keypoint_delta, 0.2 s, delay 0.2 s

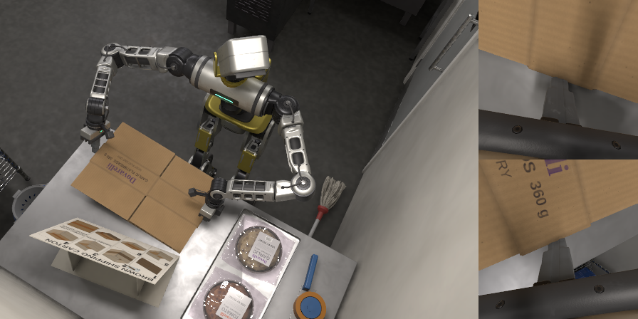R -458 1490 746, -17 91 -38, -48 -41 -78, 0. L -15 1547 496, -21 96 -20, 45 27 85, 0. Base. Camera 1562, 7 90 44, 100 -7 0

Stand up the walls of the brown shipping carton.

R541436486498495486499493486 L504500498485498508485498508 B500500500
